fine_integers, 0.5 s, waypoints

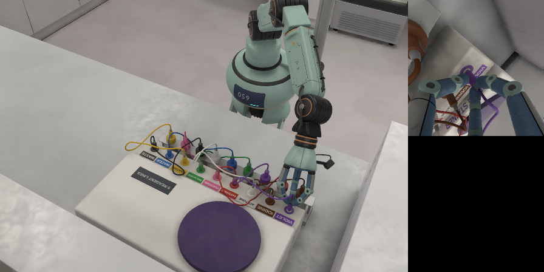R 666 383 153, 63 13 -76, 75 15 65, 11, tips 0 -20 147, 9 4 145, -9 4 145. Base. Camera 1347 487 1027, -62 -35 -70, -49 87 1
66636,38332,15285,16451,20106,7354,1090,0,-2029,14670,924,379,14507,-934,378,14483,0,0,0

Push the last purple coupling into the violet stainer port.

66693,38358,15216,16453,20108,7344,0,0,-2079,14669,-309,16,13851,260,-66,13785,1,-1,0
